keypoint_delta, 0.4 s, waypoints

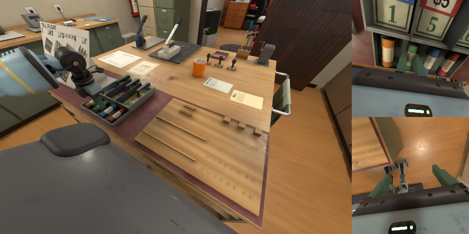R 350 145 -59, 0 100 0, 85 0 -52, 110. L -356 380 409, 0 100 0, 86 0 -52, 18. Base. Head 32 49. Camera 402, 0 75 66, 100 0 0

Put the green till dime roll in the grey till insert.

R500500500 L500502500484500509514500491 E499500
